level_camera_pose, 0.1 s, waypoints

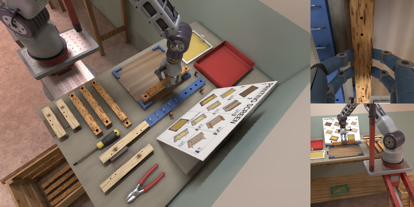R 119 610 417, 0 100 0, -65 0 76, 23, tips 18 -19 146, 18 20 146, -18 20 146, -18 -19 146. Base. Camera 1505, 9 90 43, 100 -10 0
R530653354500600500435500576023t500500500i500500500m500500500r500500500 B500500500

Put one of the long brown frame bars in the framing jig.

R530654354501600500435500576010t500528485i500459476m500459476r500540477
